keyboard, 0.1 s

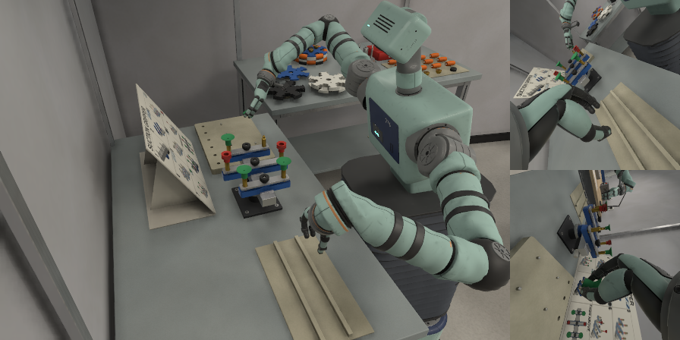R -37 618 1189, -56 82 -13, -6 -20 -98, 23, tips 18 28 104, 18 53 106, 3 73 105. L 110 611 585, 0 100 0, 31 0 -95, 36, tips 13 -15 104, 18 -64 105, 3 -63 105. Base. Camera 750, -2 58 81, 100 3 0

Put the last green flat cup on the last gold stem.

R> d3 r6 s8 i1 q2 j2 x15
